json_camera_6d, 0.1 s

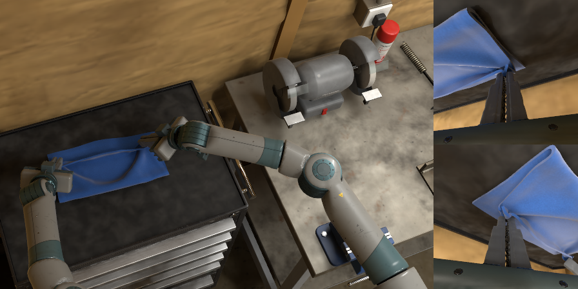R -213 -10 1967, -62 5 78, -52 73 -45, 3. L -453 51 1901, -4 -30 95, -99 -11 -8, 3. Camera 2753, 12 -46 -88
{"right": {"position": [-0.213, -0.010, 1.967], "rotation": [0.592, 0.686, 0.423, -0.518, 0.726, -0.453], "gripper": 0.003}, "left": {"position": [-0.453, 0.051, 1.901], "rotation": [-0.124, 0.949, 0.289, -0.991, -0.107, -0.075], "gripper": 0.003}}

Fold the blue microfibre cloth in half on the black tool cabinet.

{"right": {"position": [-0.212, -0.009, 1.965], "rotation": [0.592, 0.685, 0.424, -0.517, 0.727, -0.452], "gripper": 0.003}, "left": {"position": [-0.452, 0.052, 1.900], "rotation": [-0.126, 0.949, 0.290, -0.991, -0.108, -0.076], "gripper": 0.000}}
